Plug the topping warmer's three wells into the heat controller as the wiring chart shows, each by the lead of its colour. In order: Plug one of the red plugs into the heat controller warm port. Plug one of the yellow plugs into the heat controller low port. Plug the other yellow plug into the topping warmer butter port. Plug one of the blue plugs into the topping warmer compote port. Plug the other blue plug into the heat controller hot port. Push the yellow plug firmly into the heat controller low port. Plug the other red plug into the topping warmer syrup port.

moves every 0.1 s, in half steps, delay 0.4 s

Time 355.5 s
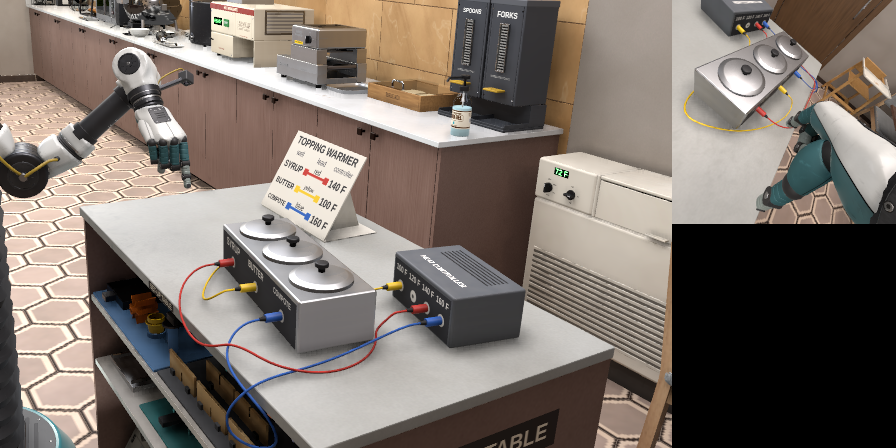C519 R425602617506600504559500420069t515488623i515601625m506543574r490540566l479539560e347605628

hold
hold
hold
hold
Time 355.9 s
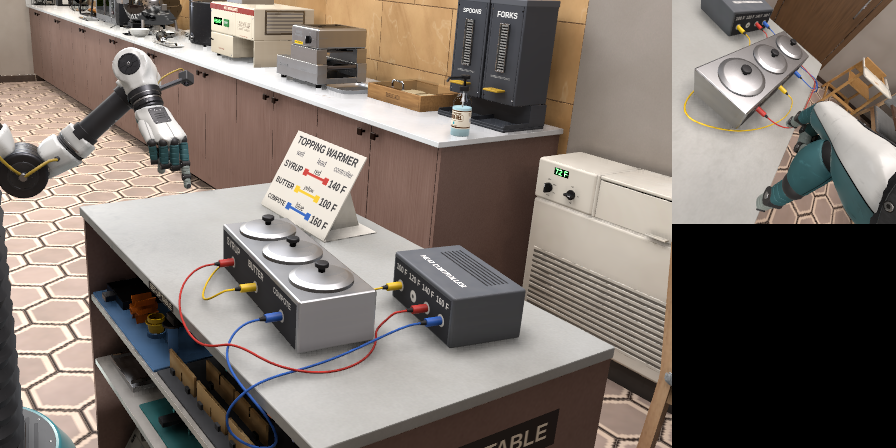C519 R425602617506600505559500420069t515488623i515601625m506543574r490540566l479539560e347605628

hold
hold
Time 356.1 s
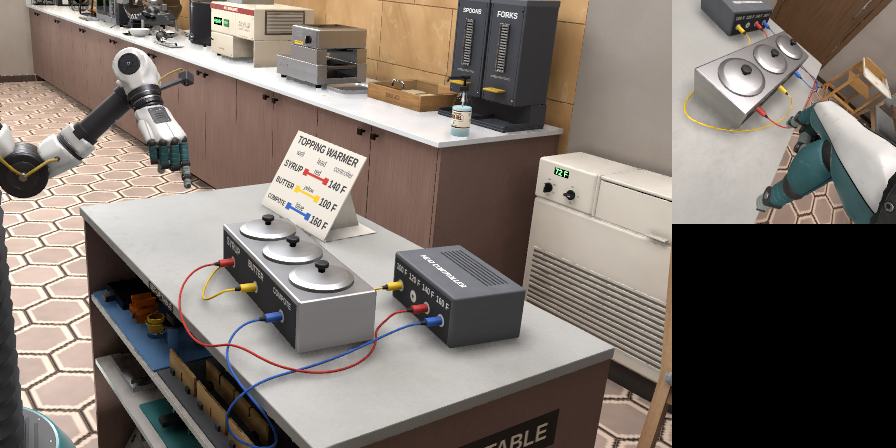C519 R425602617506600505559500420069t515488623i515601625m506543574r490540566l479539560e347605628

hold
hold
hold
hold
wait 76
done
